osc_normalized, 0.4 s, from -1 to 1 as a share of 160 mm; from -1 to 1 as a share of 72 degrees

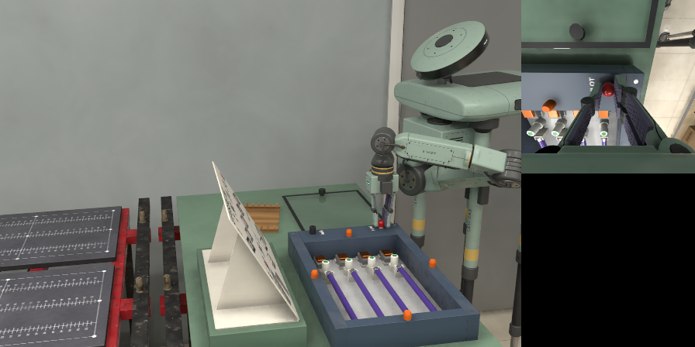R 459 132 914, 0 0 -100, -97 26 0, 19. Base. Camera 1512 1645 1675, -38 -87 -32, -91 41 -2

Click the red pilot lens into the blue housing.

[-0.005, -0.003, -0.008, 0.000, 0.000, 0.000, 1.00, 0.000, 0.000, 0.000]
